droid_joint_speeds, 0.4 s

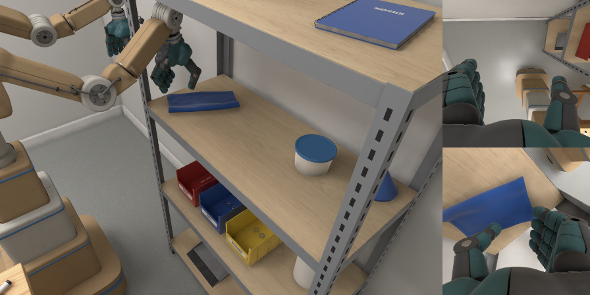R joints 48 19 77 -152 113 66, 654 -234 1117, 14 13 -98, -62 78 1, 67, tips 0 -48 181, 43 45 184, 14 45 184, -14 45 184, -43 45 184. L joints 50 14 61 16 -110 98, 653 242 1045, 0 0 -100, 0 -100 0, 156, tips 0 97 180, 43 -93 183, 14 -93 183, -14 -93 183, -43 -93 183. Torso joints 679. Camera 112 -1184 1718, 47 60 -65, 79 -61 0

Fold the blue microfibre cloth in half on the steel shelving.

[0.03, -0.02, -0.06, -0.09, -0.04, -0.69, 0.57, 0.000, 0.000, -0.003, 0.000, 0.000, 0.000, 0.000, 0.000, 0.000, 0.000, 0.000, 0.000, 0.000, 0.000, 0.000, 0.00, 0.00, 0.00, 0.00, 0.00, 0.00, 0.00, 0.000, 0.000, 0.000, 0.000, 0.000, 0.000, 0.000, 0.000, 0.000, 0.000, 0.000, 0.000, 0.000, 0.000, 0.000, 0.000]
